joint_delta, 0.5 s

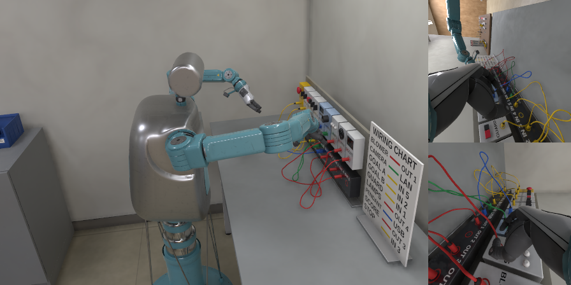R joints 111 17 -108 82 79 -26 -27, 643 28 187, 67 0 -74, 0 100 0, 12, tips 17 28 106, 17 67 108, 7 44 74. L joints 75 100 -61 124 -57 44 90, 440 341 228, 67 0 -75, 0 100 0, 11, tips 17 -28 107, 17 -66 108, 6 -43 75. Torso joints 268. Base. Camera 130 -1368 921, 4 90 -44, 99 -9 -9

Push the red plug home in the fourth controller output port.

R582646498742402448644517t498489501i499512500m500500501 L500500501500500501501499t500501500i500500501m500500500 B500500500
